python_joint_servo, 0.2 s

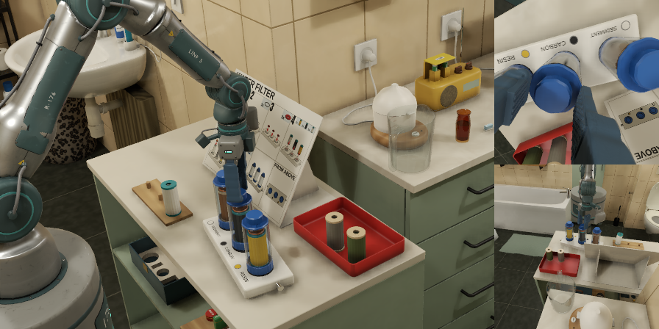R joints -29 34 108 0 38 48, 491 252 964, 0 0 -100, 33 94 -1, 48. Torso joints 245. Base. Camera 394 -1164 1838, 7 86 -50, 99 -14 -10
arm.servo_j([-0.502, 0.596, 1.879, -0.004, 0.667, 0.840])
arm.gripper.move(0.048)
torso.move(0.245)
base.move(0.000, 0.000, 0.000)

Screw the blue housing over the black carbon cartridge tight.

arm.servo_j([-0.513, 0.581, 1.913, -0.008, 0.649, 0.314])
